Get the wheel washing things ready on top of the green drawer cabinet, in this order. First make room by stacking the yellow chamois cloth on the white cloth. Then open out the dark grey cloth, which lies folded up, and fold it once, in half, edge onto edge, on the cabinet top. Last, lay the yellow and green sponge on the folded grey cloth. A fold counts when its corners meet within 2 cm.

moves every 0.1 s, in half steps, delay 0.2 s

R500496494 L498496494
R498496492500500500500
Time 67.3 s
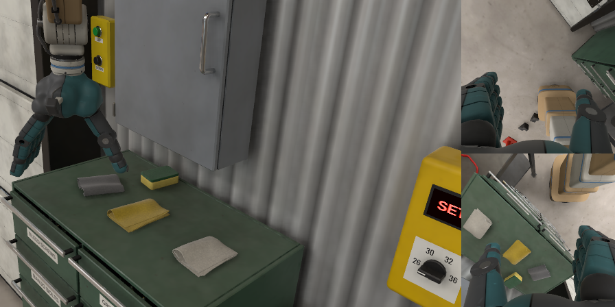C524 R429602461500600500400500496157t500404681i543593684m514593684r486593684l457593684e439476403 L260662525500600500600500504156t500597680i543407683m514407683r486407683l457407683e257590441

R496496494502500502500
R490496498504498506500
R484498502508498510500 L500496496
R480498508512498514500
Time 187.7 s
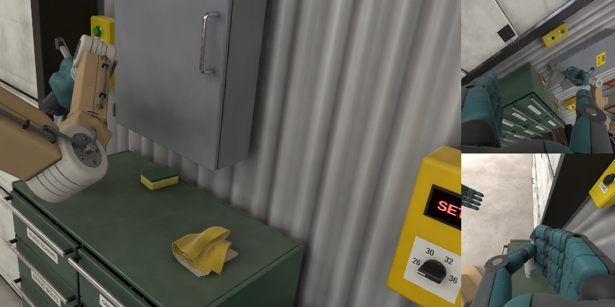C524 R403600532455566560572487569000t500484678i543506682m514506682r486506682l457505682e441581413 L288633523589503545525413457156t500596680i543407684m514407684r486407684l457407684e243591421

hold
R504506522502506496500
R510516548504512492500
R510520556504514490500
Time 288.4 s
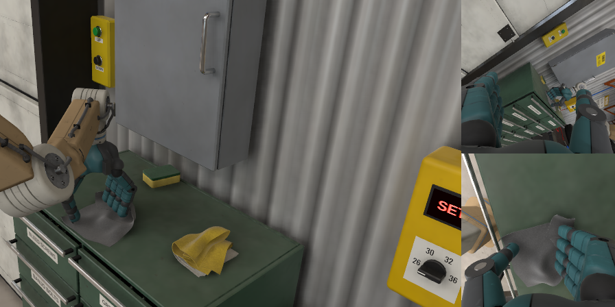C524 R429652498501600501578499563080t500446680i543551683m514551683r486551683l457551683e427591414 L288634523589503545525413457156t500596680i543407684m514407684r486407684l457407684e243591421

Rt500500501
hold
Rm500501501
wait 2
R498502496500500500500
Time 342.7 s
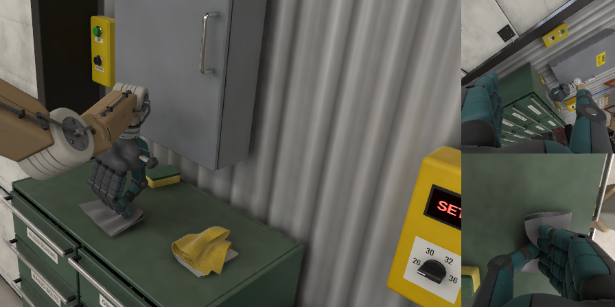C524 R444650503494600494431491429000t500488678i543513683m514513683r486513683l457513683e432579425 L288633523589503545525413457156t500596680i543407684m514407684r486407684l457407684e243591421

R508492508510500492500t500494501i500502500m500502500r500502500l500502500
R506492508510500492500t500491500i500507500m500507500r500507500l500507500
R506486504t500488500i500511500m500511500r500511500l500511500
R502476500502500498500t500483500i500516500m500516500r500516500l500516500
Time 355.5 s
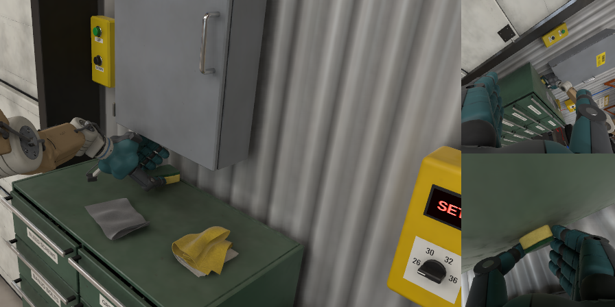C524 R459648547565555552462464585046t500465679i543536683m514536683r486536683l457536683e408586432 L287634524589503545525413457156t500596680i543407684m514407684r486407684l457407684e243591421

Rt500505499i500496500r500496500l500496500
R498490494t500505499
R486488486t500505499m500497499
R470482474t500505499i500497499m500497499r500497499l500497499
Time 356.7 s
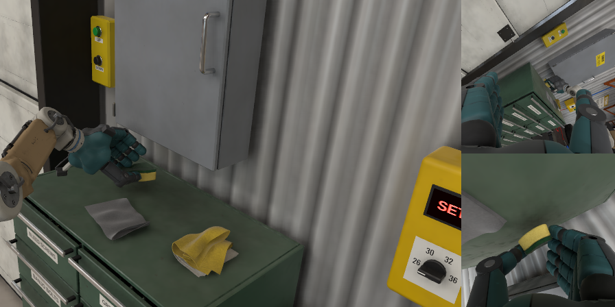C524 R443639531563557552463463585037t500468679i543531683m514531683r486531683l457531683e406601412 L287634523589503545525413457156t500596680i543407684m514407684r486407684l457407684e243591421

R494492406t500501500
R494492406t500501500
R494492406t500501500i500499500m500499500
R492490412t500501500r500499500l500499500
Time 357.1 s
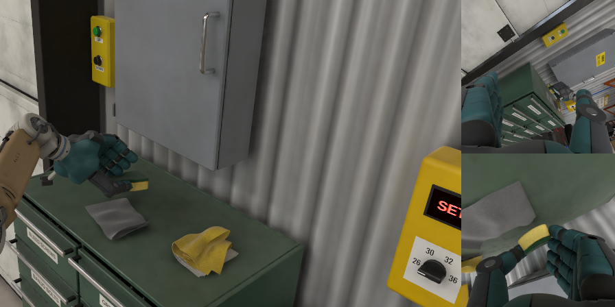C524 R441637510563557552463463585038t500467680i543531684m514531684r486531684l457531684e405609390 L288633523589503545525413457156t500596680i543407684m514407684r486407684l457407684e243591421

R496494442t500501500
Rt500501500
R500500496t500501500i500499500m500499500r500499500l500499500
hold
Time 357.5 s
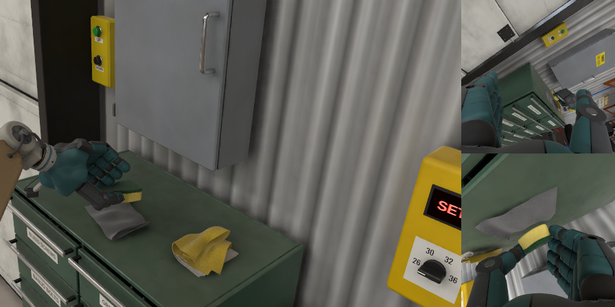C524 R440635495563557553463463585040t500466680i543531684m514531684r486531684l457531684e404611379 L287633523589503545525413456156t500596680i543407684m514407684r486407684l457407684e243591422

hold
R498514486
R498532480
R498538480
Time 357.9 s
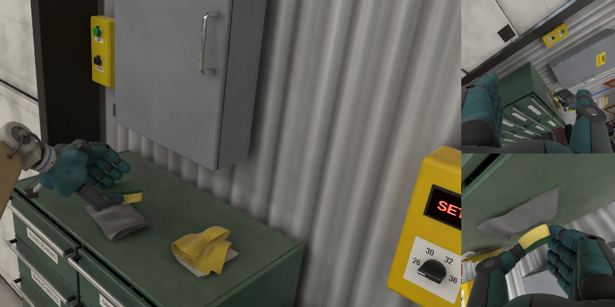C524 R440636496564557552463463586041t500466680i543532684m514532684r486532684l457532684e404611379 L288634524589503545525413457156t500596680i543407684m514407684r486407684l457407684e243591422

R498532486
R498526490
R498518496
R498508498
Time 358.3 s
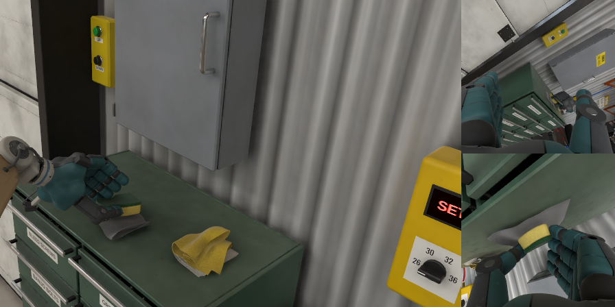C524 R440643492564557552463464586041t500465680i543532684m514532684r486532684l457532684e401612375 L287633523589503546525413457156t500596680i543407684m514407684r486407684l457407684e243591422

R498500498
hold
hold
hold
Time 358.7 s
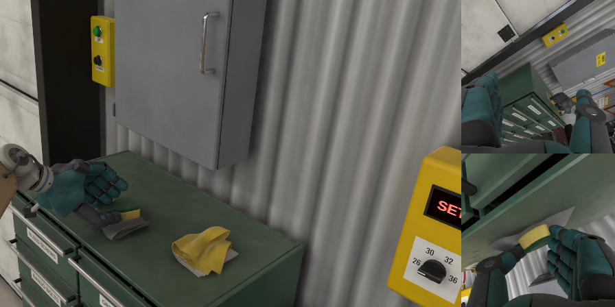C524 R440646492564557552463463586041t500465680i543532684m514532684r486532684l457532684e401612375 L287633523589503545525413457156t500596680i543407684m514407684r486407684l457407684e243591422

hold
R502496500
hold
R502498498
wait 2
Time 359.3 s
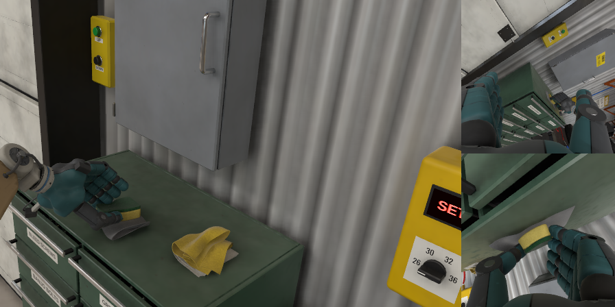C524 R440646492564557552463463586041t500465680i543532684m514532684r486532684l457532684e401612375 L287633523589503545525413457156t500596680i543407684m514407684r486407684l457407684e243591422

hold
Rt500501500i500500499m500500499r500500499l500500499
Rt500497500i500503500m500503500r500503500l500503500
Rt500494500i500506500m500506500r500506500l500506500
Rt500493500i500506500m500506500r500506500l500506500
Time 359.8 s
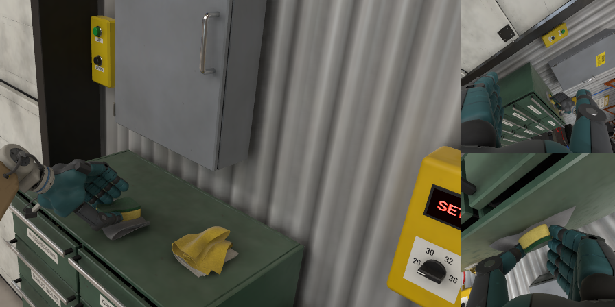C524 R440646492564557552463463586043t500465681i543533684m514533684r486533684l457533684e401612375 L287633523589503545525413457156t500596680i543407684m514407684r486407684l457407684e243591422

Rm500505500
Rt500496500
Rm500502500
hold
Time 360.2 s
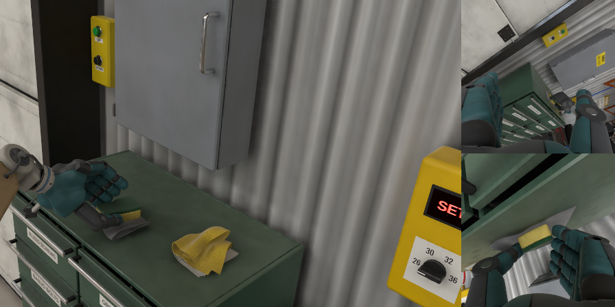C524 R440646492564557552463463586055t500459681i543539684m514539684r486539684l457539684e401612375 L287633523589503545525413457156t500596680i543407684m514407684r486407684l457407684e243591422

R500496498t500493499i500505500m500507499r500505500l500505500
R500494498t500490499i500507500m500510499r500507500l500507500
Rt500492499i500505500m500508499r500505500l500505500
R500494498t500492500i500507500m500509500r500507500l500507500
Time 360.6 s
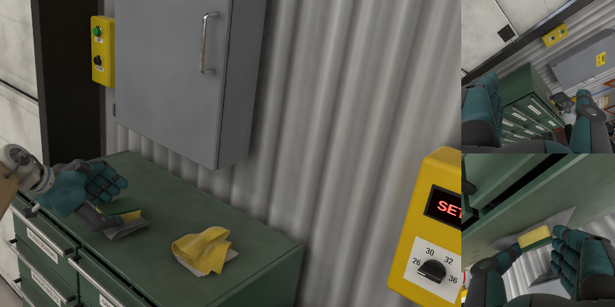C524 R440646492564557552463463586064t500453680i543543684m514543684r486543684l457543684e401612375 L287633523589503545525413457156t500596680i543407684m514407684r486407684l457407684e243591422

R494484494t500497500i500504500m500504500r500504500l500504500
R484468486t500493500i500509500m500509500r500509500l500509500
R476456478t500496500i500504500m500504500r500504500l500504500
R474452476t500491500i500509500m500509500r500509500l500509500
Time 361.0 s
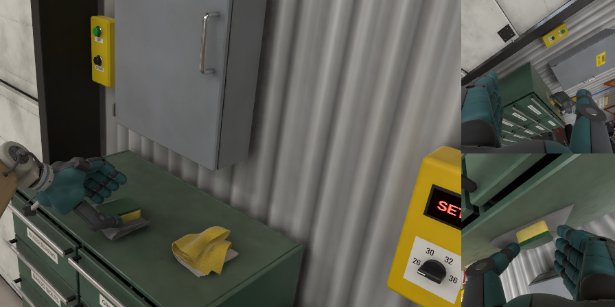C524 R439644492564557552463463585076t500448680i543549684m514549684r486549684l457549684e401612375 L288634523589503545525413457156t500596680i543407684m514407684r486407684l457407684e243591422

R470446474t500496500i500503500m500503500r500503500l500503500
R466438474t500492500i500508500m500508500r500508500l500508500
R462434472t500496500i500503500m500503500r500503500l500503500
R462432470t500491500i500508500m500508500r500508500l500508500
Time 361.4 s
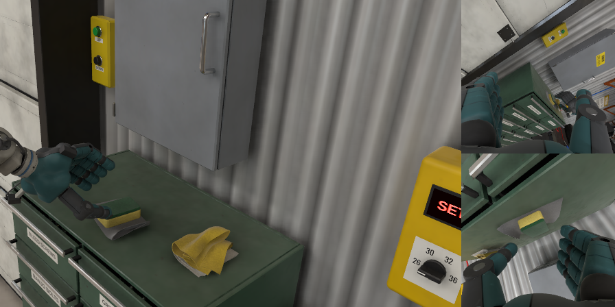C524 R432632486563557552463463585090t500441680i543556684m514556684r486556684l457556684e393613371 L287633523589503545525413457156t500596680i543407684m514407684r486407684l457407684e243591422

R462434470t500496500i500503500m500503500r500503500l500503500
R464432472t500491500i500508500m500508500r500508500l500508500
R474448478t500489500i500510500m500510500r500510500l500510500
R488474490
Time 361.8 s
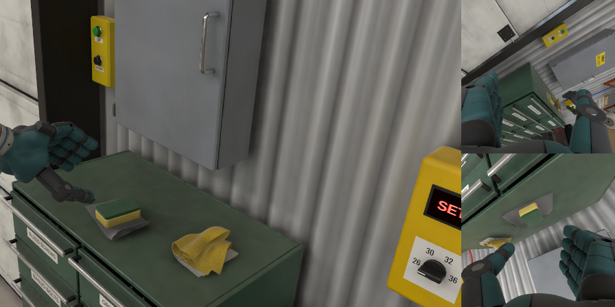C524 R425619481563557552463463585101t500436680i543562684m514562684r486562684l457562684e383613369 L287633523589503545525413457156t500596680i543407684m514407684r486407684l457407684e243591422

hold
hold
hold
R502498496t500499500
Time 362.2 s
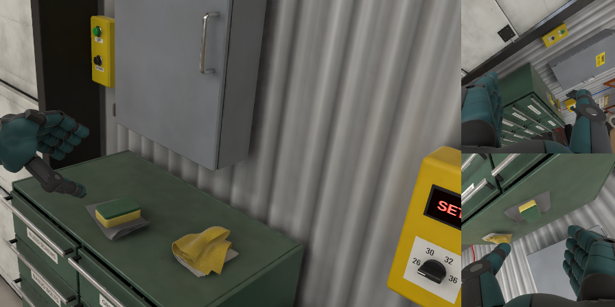C524 R422614479563557552463463586119t500427680i543571684m514571684r486571684l457571684e375612370 L287634523589503545525413457156t500596680i543407684m514407684r486407684l457407684e243591422

hold
R500498496
hold
hold
